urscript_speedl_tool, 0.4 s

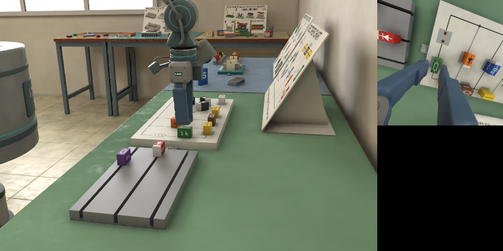R -13 288 915, 1 100 2, 20 -2 98, 26. Base. Camera 356, -1 32 95, 100 2 0

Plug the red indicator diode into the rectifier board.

speedl(in_tool([0.025, -0.072, -0.054, 0.01, 0.02, -0.82]), a=5)
rq_move(163)
set_base([0.000, 0.000, 0.000])
